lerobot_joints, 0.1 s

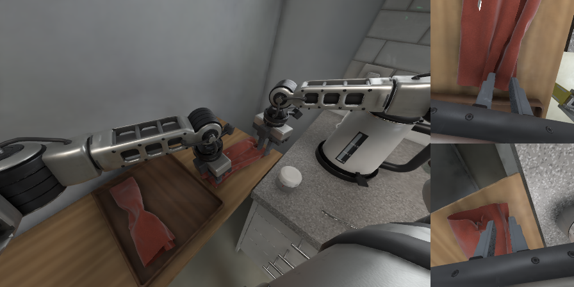R joints 89 69 -105 105 -92 74 -67, 408 -333 30, -1 5 -100, -98 -22 0, 22. L joints 76 -4 -91 83 -106 81 14, 372 -132 27, 3 -12 -99, -96 -27 0, 24. Torso joints 478. Base. Head -22 45. Camera 115 -31 444, 66 -27 -71, -38 -93 0
{"right_j1.pos": 89.0, "right_j2.pos": 69.0, "right_j3.pos": -104.7, "right_j4.pos": 105.0, "right_j5.pos": -91.8, "right_j6.pos": 73.6, "right_j7.pos": -66.8, "right_grip.pos": 20, "left_j1.pos": 75.7, "left_j2.pos": -4.3, "left_j3.pos": -91.3, "left_j4.pos": 83.3, "left_j5.pos": -105.7, "left_j6.pos": 81.2, "left_j7.pos": 13.8, "left_grip.pos": 22, "t1.pos": 478.0, "forward.pos": 0.0, "left.pos": 0.0, "turn_left.pos": 0.0, "pan.pos": -22.0, "tilt.pos": 45.0}

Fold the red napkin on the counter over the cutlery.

{"right_j1.pos": 88.2, "right_j2.pos": 68.6, "right_j3.pos": -105.0, "right_j4.pos": 104.7, "right_j5.pos": -92.2, "right_j6.pos": 72.7, "right_j7.pos": -66.7, "right_grip.pos": 20, "left_j1.pos": 75.1, "left_j2.pos": -4.4, "left_j3.pos": -91.8, "left_j4.pos": 82.9, "left_j5.pos": -106.2, "left_j6.pos": 80.5, "left_j7.pos": 13.7, "left_grip.pos": 22, "t1.pos": 478.0, "forward.pos": 0.1, "left.pos": 0.0, "turn_left.pos": 0.0, "pan.pos": -22.0, "tilt.pos": 45.0}
